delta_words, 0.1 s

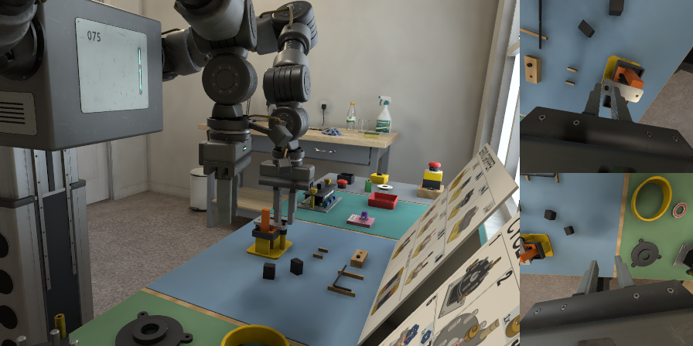R -44 201 577, 0 100 0, -19 0 -98, 30. L 65 281 786, 0 100 0, -93 0 36, 19. Base. Camera 361, 1 23 97, 100 -4 0

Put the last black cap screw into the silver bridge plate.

R right 0 tipaway 0 L right 5 up 18 near 1 ccw 4 B500500500
